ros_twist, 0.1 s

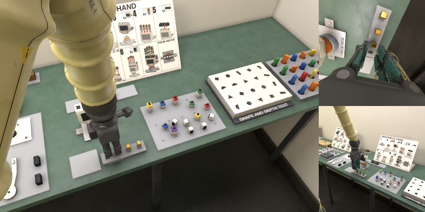R 571 -384 66, 0 0 -100, -95 -30 0, 26. Base. Camera 185 -496 751, 62 -5 -78, -6 -100 2

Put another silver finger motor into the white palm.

twist: {linear: {x: -0.005, y: -0.006, z: -0.050}, angular: {x: 0.00, y: 0.00, z: 0.00}}
gripper: {position: 0.026}
cmd_vel: {linear: {x: 0.000, y: 0.000}, angular: {z: 0.00}}
